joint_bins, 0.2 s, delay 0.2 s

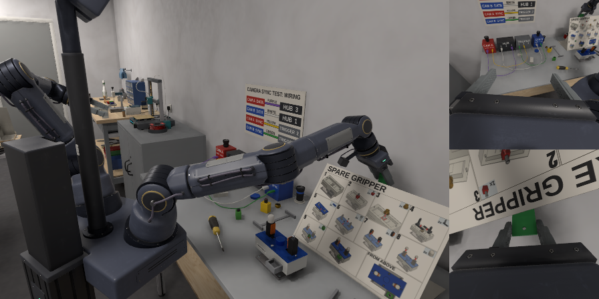R joints 59 55 76 40 91 -67 -159, 582 -700 1117, 43 -39 -81, 68 73 0, 48. L joints 25 -31 -29 113 38 86 77, 251 340 1284, 69 -58 -43, -66 -75 -5, 110. Torso joints 591. Base. Camera -445 -787 1497, 78 55 -30, 58 -81 0

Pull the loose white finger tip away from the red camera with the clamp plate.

129 127 128 135 128 130 131 88 128 128 128 128 128 128 128 255 128 128 128 128
